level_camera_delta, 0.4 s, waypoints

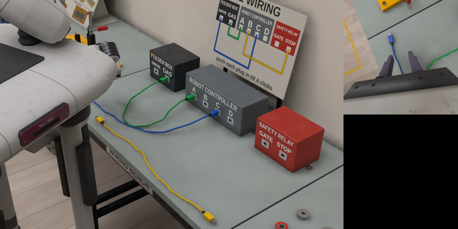R -264 956 1712, -22 82 52, 92 0 38, 40. Base. Camera 1049, 0 54 84, 100 0 0

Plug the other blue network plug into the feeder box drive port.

R446531529501473500500 B500500500
